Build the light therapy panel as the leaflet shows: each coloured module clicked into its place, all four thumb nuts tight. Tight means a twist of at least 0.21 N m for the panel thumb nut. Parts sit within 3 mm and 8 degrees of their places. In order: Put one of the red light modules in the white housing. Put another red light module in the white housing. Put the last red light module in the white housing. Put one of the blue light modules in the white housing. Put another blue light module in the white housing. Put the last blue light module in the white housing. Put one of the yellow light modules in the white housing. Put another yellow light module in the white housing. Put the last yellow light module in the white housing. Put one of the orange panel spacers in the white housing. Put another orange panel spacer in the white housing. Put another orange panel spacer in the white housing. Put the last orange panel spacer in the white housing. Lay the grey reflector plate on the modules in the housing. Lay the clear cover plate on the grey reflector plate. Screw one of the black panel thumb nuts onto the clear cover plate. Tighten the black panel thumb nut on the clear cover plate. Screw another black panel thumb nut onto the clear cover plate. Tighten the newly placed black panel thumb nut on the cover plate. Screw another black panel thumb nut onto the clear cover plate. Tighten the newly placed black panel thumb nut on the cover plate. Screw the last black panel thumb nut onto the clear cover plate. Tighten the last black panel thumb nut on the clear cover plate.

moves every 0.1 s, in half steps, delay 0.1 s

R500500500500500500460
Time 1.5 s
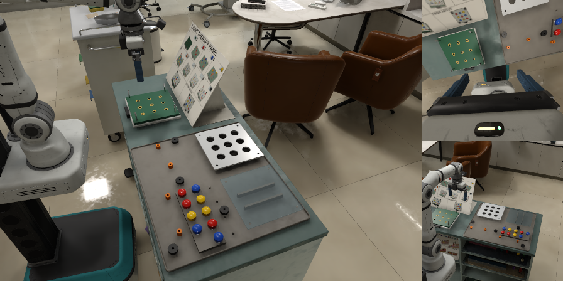C542 R440626471501600500524500403110e351559450

R505508489500502500460
R515520470500506500460
R524534449500512500460
R532544432500516500460
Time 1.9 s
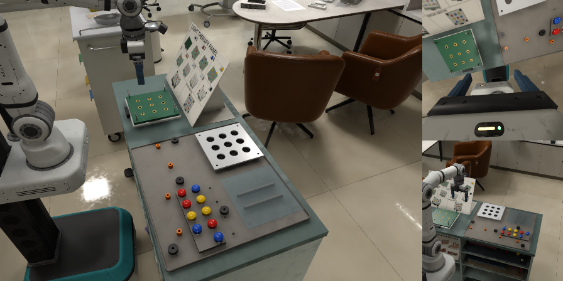C542 R442629467501600500521500402092e352559450

R535552423500518500460
R535556423500518500463
R535556423498518500500
R539554421498518498500
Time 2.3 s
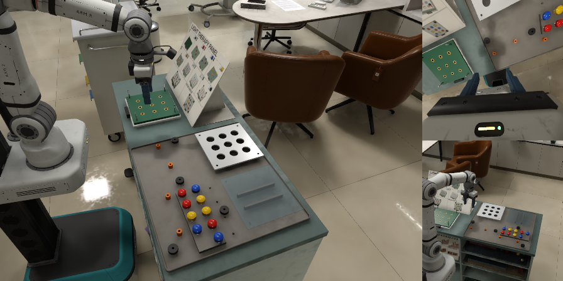C542 R448640451501600500508500400056e359560451

R541554421500518498500
R537552423500518500500
R535552421498518500500
R539552419498518498500
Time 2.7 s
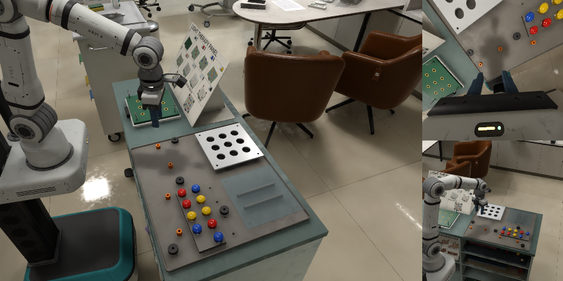C542 R456652434501600500494501400042e370561448

R541552419498518498500
R539552423498518500500
R538554427500518500500
R540556427500520498500
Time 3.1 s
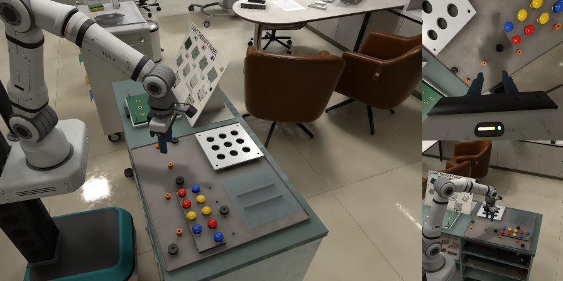C542 R464664417500600500481500402042e383565442

R539558425498520498500
R538560427498518500500
R535552435500514500500
R528538448500512498500
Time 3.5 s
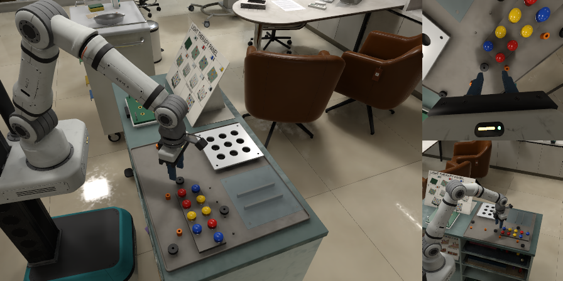C542 R472676401500600500467500405042e397572434

R516522468498508498500
hold
hold
R500498500
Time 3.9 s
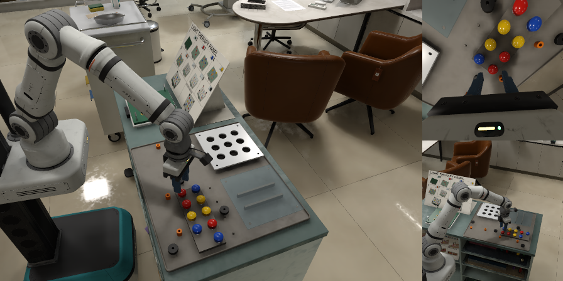C542 R475681396501600499463500407042e403576429

hold
R500512500
R498530500
R498540498
